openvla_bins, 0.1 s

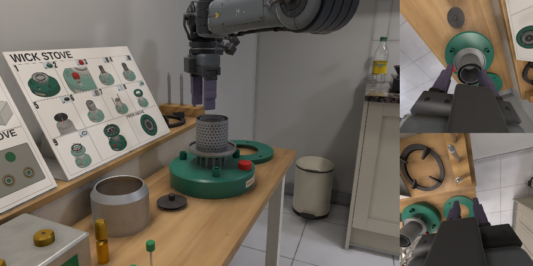R 34 -215 1266, -12 94 33, 44 -24 87, 32. L 8 -79 884, 0 96 28, -42 -25 87, 63. Base. Camera 400, 0 -96 -27

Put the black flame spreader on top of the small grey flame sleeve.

128 128 128 128 128 128 86 120 135 118 127 141 132 94 128 128 128
